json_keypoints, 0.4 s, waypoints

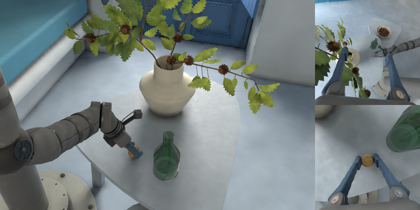R 411 -181 503, 45 7 -89, 16 -99 0, 38. L 479 55 976, 26 -72 -65, -94 -33 0, 124. Camera 137 -844 1318, 37 67 -64, 89 -45 4
{"right": {"points": [357.5, -190.1, 610.2, 406.7, -152.8, 503.3, 416.0, -210.2, 503.3]}, "left": {"points": [448.9, 140.6, 1053.9, 411.6, 30.8, 975.6, 547.4, 78.7, 976.2]}}

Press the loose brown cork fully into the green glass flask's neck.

{"right": {"points": [363.6, -211.2, 761.9, 416.0, -182.9, 654.9, 420.1, -231.3, 655.1]}}
